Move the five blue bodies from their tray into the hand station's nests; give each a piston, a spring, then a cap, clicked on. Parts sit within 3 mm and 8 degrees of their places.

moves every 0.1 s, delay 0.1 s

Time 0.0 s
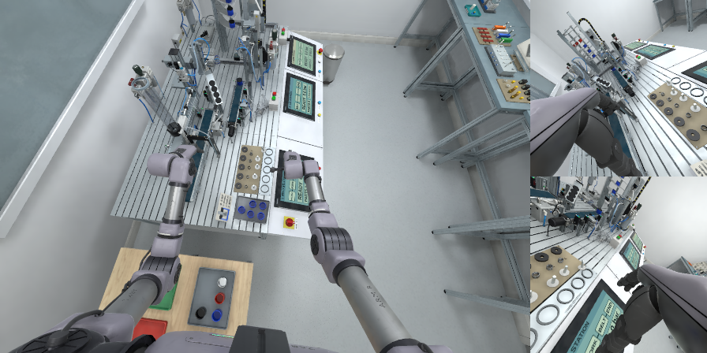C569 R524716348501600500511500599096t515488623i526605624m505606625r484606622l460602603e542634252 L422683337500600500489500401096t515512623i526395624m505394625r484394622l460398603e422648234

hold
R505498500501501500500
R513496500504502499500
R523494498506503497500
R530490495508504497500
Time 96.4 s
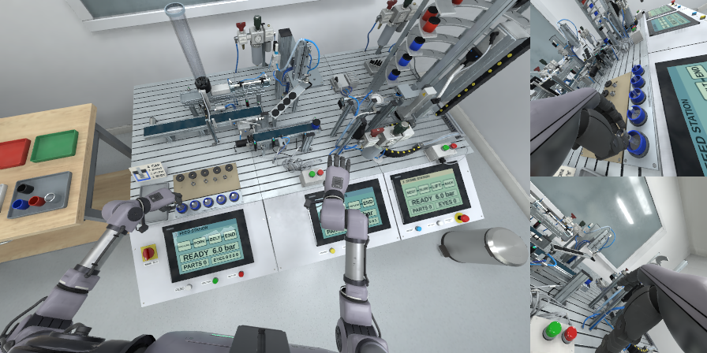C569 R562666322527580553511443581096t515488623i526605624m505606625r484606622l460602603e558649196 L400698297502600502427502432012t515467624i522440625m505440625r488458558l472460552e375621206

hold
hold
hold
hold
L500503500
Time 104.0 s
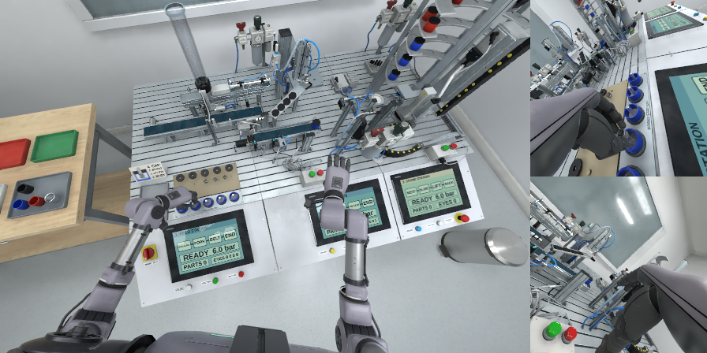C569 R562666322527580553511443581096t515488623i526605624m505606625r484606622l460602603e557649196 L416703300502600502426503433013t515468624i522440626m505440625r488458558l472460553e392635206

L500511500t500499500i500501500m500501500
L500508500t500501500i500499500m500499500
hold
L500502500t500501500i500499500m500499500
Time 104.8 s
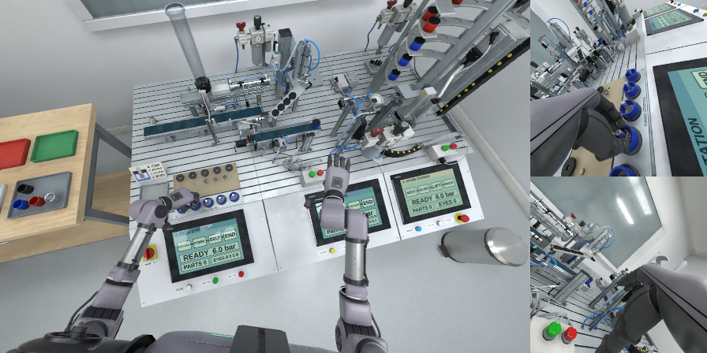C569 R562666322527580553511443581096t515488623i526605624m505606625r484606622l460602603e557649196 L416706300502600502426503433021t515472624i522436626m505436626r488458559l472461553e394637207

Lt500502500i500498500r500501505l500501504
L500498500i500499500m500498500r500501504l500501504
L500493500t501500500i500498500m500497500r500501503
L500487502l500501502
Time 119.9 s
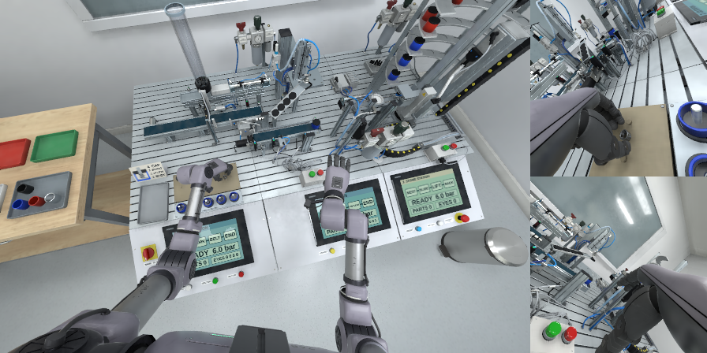C569 R562666322527580553511443581096t515488623i526605624m505606625r484606622l460602603e557649196 L448711336501600501433502426028t515475625i522432625m505432625r489460566l473462559e434646240

L500505500t500494500i499507500m500505500
Lt500495500i500504500m500505500
Lt500495500i500504500m500505500
Lt500498500m500502500
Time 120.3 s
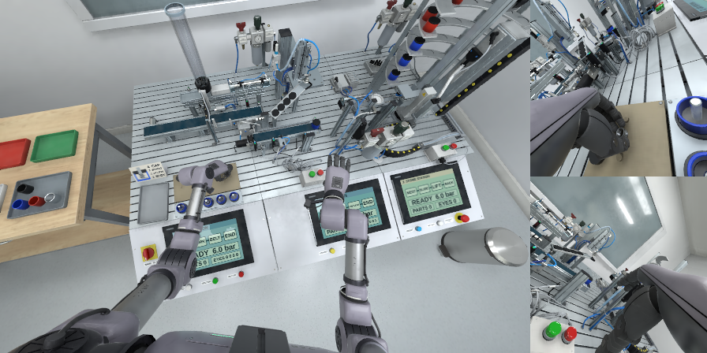C569 R562666322527580553511443581096t515488623i526605624m505606625r484606622l460602603e557649196 L448712336501600502433502426015t515468625i522437625m505438625r489460566l473462559e434646241

Lt500495499m500501499r500500499
Lt501493497i500502499m500502498r500500497l500500497
hold
L500499500t500495498i500503499m500504499r500500497
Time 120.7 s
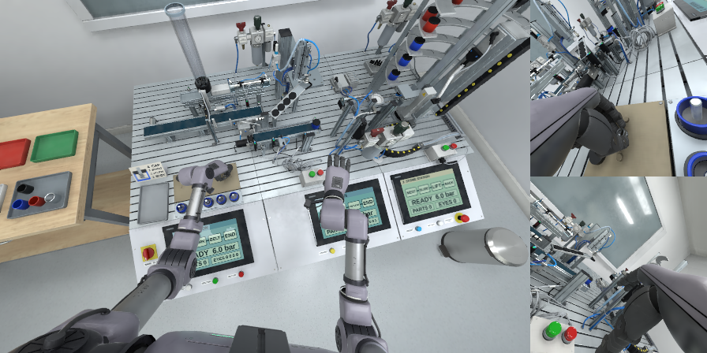C569 R562666322527580553511443581096t515488623i526605624m505606625r484606622l460602603e557649196 L448712336501600502433502426013t515466625i522438625m505438625r489460565l473462558e434646241

L500493500r500500497l500500498
L501485499l500499498
L503476495t500495499r500499498
L506472488
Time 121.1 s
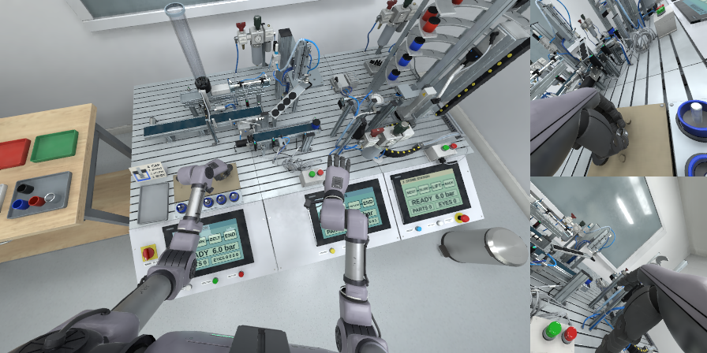C569 R562666322527580553511443581096t515488623i526605624m505606625r484606622l460602603e558649196 L448708335501600502433502426013t515466624i522438625m505439625r489460561l473462555e434646238

L513476474
L519483463t501493499i500503500m500504499l500499499
L522492460r500499499
L520498464t501492498i500504499r500499498l500499498
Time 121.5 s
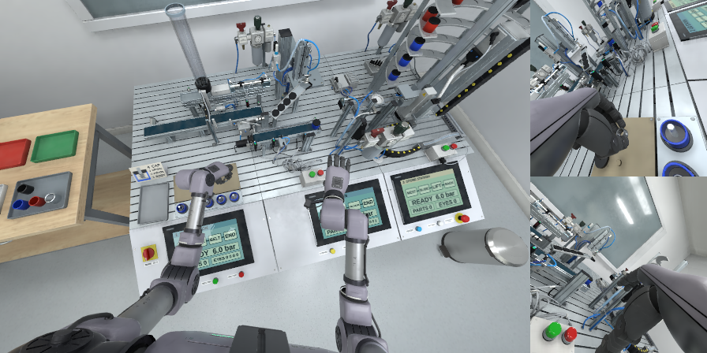C569 R562666322527580553511443581096t515488623i526605624m505606625r484606622l460602603e558649196 L454698323501600502433502426012t515466624i522439625m505439625r488459560l473461554e440649224

L515501472m500504498
L511502478t500493498
L507502486
L504501493
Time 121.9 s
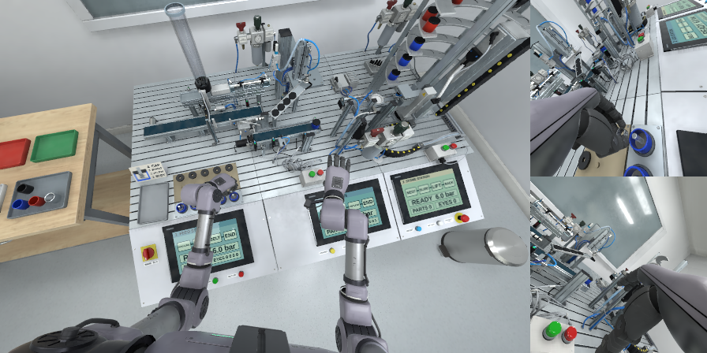C569 R562666322527580553511443581096t515488623i526605624m505606625r484606622l460602603e557649196 L460699311501600502433502426012t515466625i522439625m505439625r488458558l472460552e446649214

L502501497
hold
hold
hold
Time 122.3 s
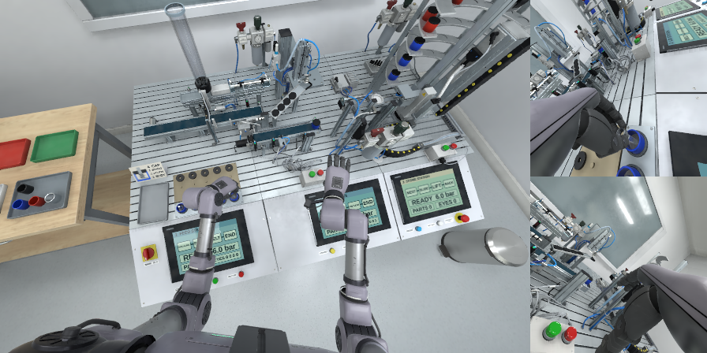C569 R562666322527580553511443581096t515488623i526605624m505606625r484606622l460602603e557649196 L461699310501600502433502426012t515466625i522439625m505439625r488458558l472460552e447649213

hold
L500502500
L500505500
L500507500
L500508499
L500510499
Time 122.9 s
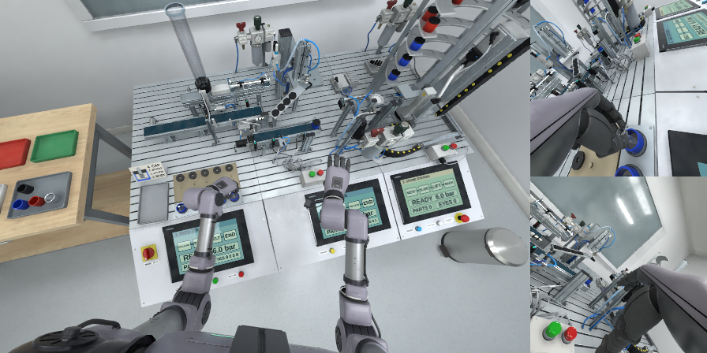C569 R562666322527580553511443581096t515488623i526605624m505606625r484606622l460602603e557649196 L461701310501600502433502426012t515466625i522439625m505439625r488458558l472460552e446649213

L500512500t500494498i500503499m500503499
L500511500t500498500i500501500m500501500
L499508501t500501500i500499500m500499500
L499505500
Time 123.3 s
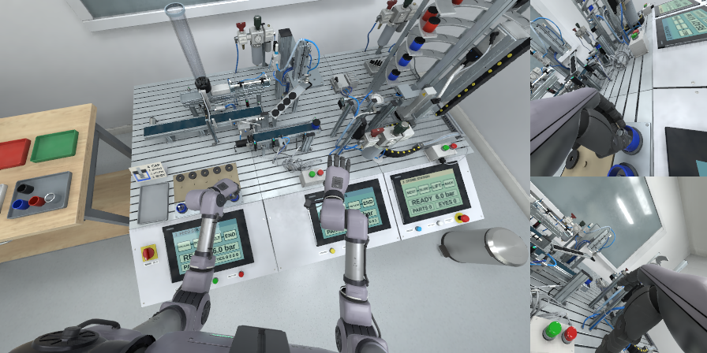C569 R562666322527580553511443581096t515488623i526605624m505606625r484606622l460602603e557649196 L461706310501600502433502426013t515467625i522439625m505439626r488458558l472460552e446649214

Li500499500m500499500
Lt500501500i500499500m500499500
Lt500503500i500497500m500497500
Lt500507500i500495500m500495500r500501502l500501502
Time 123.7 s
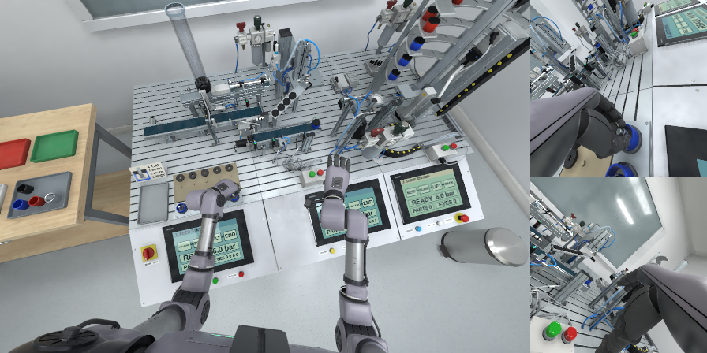C569 R562666322527580553511443581096t515488623i526605624m505606625r484606622l460602603e557649196 L461706310501600502433502426016t515468625i522437625m505437626r488458558l472460552e446649214

Lt500507500i500497500m500496500r500501505l500501504
Lm500499500r500501505l500501505
L500497500t500501500i500499500m500499500r500501505l500501504
L500491500t500503500i500496500m500495500l500501503
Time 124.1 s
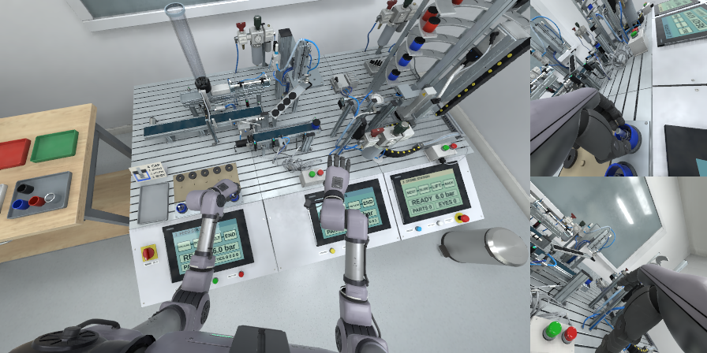C569 R562666322527580553511443581096t515488623i526605624m505606625r484606622l460602603e557649196 L461706310501600502433502426026t515475625i522433625m505433625r489459563l473462557e446649214

L499487505t500506500i501492500m500492500r500500502
L497489516t500509500i501490500m500490500r500500501
L494492530t500509500i501492500m500492500r500500501
L491496540
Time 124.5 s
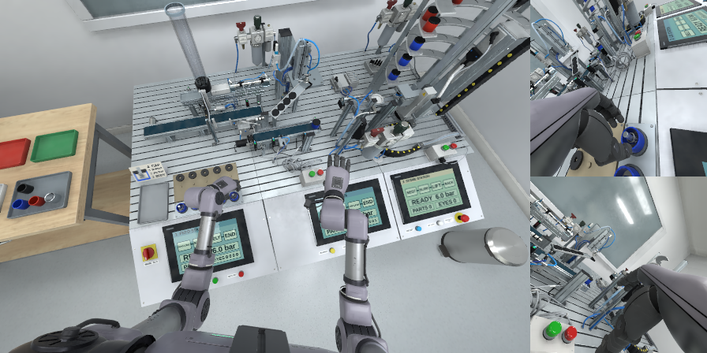C569 R562666322527580553511443581096t515488623i526605624m505606625r484606622l460602603e557649196 L460702315501600502433502426043t515482625i523424626m505424625r489460565l473462559e444649220

L489498546i500498500
L488499547
L489501545501501500500
L491503541
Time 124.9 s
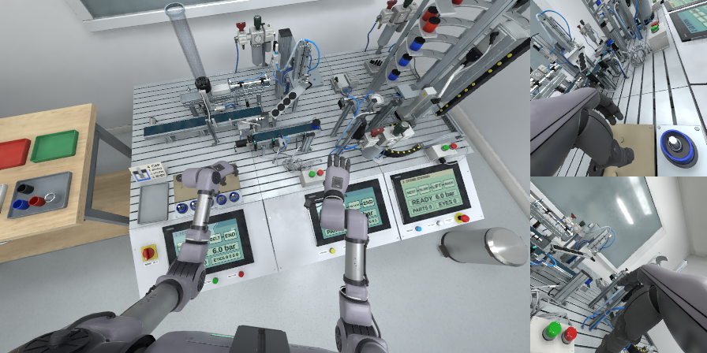C569 R562666322527580553511443581096t515488623i526605624m505606625r484606622l460602603e557649196 L455701334501600501433502426050t515486625i523421625m505421625r489460566l473462559e439646240

L492505535
L495507525
L496509516
L498508507
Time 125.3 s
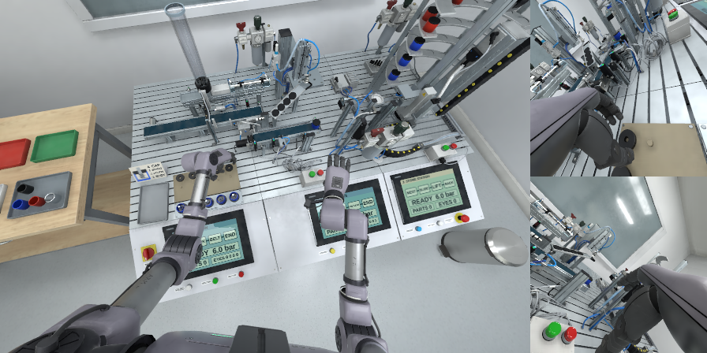C569 R562666322527580553511443581096t515488623i526605624m505606625r484606622l460602603e557649196 L453704347502600502432502427050t515486625i523421625m505421625r489460566l473462559e438642251

L499505503
L500502501
hold
hold
